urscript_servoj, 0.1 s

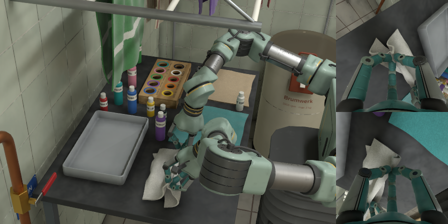R joints 105 19 -104 99 -115 92 52, 519 -47 57, 17 -1 -99, -99 1 -17, 1, tips 0 -12 144, 5 5 142, -5 3 142. L joints 113 31 -118 125 -139 81 78, 512 124 59, 51 -1 -86, 86 0 51, 4, tips 0 13 144, 7 -4 142, -8 -4 142. Torso joints 173. Base. Camera 314 1123 1027, 18 -80 -57, -97 -23 3
servoj([1.8269, 0.3283, -1.8207, 1.7291, -2.0062, 1.6044, 0.9162]) # right
rq_move(254) # right
set_thumb([0.000, -0.012, 0.144]) # right
set_index([0.005, 0.005, 0.142]) # right
set_middle([-0.005, 0.003, 0.142]) # right
servoj([1.9723, 0.5337, -2.0619, 2.1847, -2.4256, 1.4108, 1.3617]) # left
rq_move(248) # left
set_thumb([0.000, 0.013, 0.144]) # left
set_index([0.007, -0.004, 0.142]) # left
set_middle([-0.008, -0.004, 0.142]) # left
set_torso([0.173])
set_base([0.000, 0.000, 0.0000])

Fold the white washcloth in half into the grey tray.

servoj([1.7831, 0.3245, -1.8208, 1.7179, -1.9520, 1.6199, 0.8891]) # right
rq_move(213) # right
set_thumb([0.000, 0.012, 0.128]) # right
set_index([-0.020, -0.011, 0.120]) # right
set_middle([0.020, -0.011, 0.120]) # right
servoj([1.9409, 0.5256, -2.0898, 2.2550, -2.5023, 1.4371, 1.4437]) # left
rq_move(219) # left
set_thumb([0.000, -0.011, 0.128]) # left
set_index([-0.018, 0.010, 0.119]) # left
set_middle([0.019, 0.011, 0.120]) # left
set_base([0.000, 0.000, 0.0001])
